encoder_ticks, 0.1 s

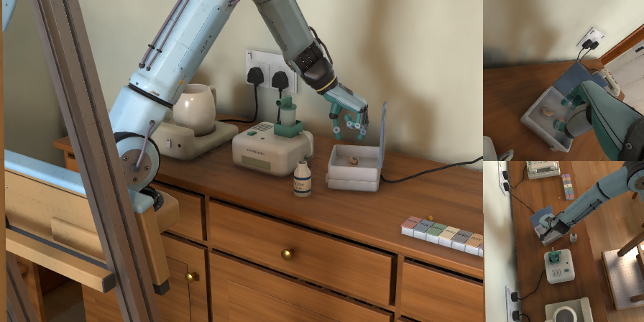R joints 23 34 21 106 -74 40 109, 834 -215 963, 0 0 -100, 55 -83 0, 21, tips 15 22 124, 15 72 126, 7 43 74, -10 40 65, -22 39 59. Torso joints 629. Camera -697 -1053 1641, 73 56 -39, 60 -80 -3
2308,2434,2283,3257,1202,2500,3283,21,15,22,124,15,72,126,7,43,74,-10,40,65,-22,39,59,629

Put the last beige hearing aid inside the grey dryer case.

2327,2360,2321,3310,1246,2520,3258,20,15,23,124,15,71,126,7,43,73,-10,40,66,-22,39,59,630
